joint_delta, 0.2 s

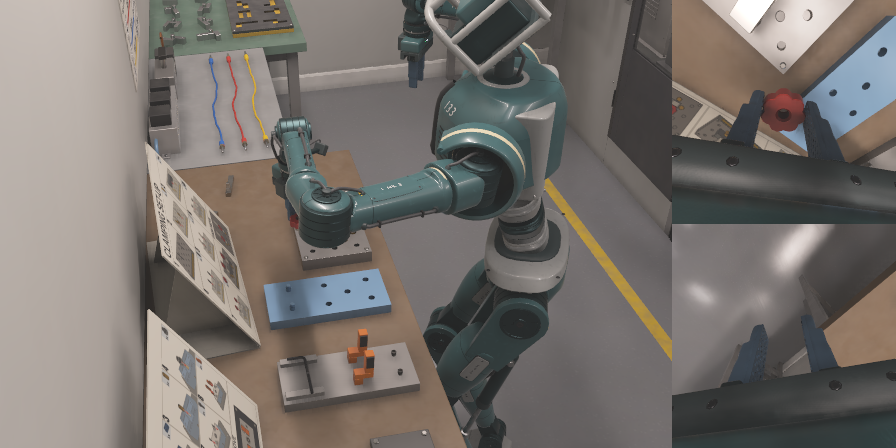R joints 115 91 -87 134 -70 110 -125, 267 -348 227, 0 0 -100, 15 99 0, 35. L joints 98 49 -94 115 96 -89 122, 409 185 138, 0 0 -100, -83 56 0, 40. Torso joints 424. Base. Camera -68 1483 1108, 24 -78 -58, -96 -27 -3

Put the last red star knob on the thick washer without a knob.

L498408514465509499603489 B500500500
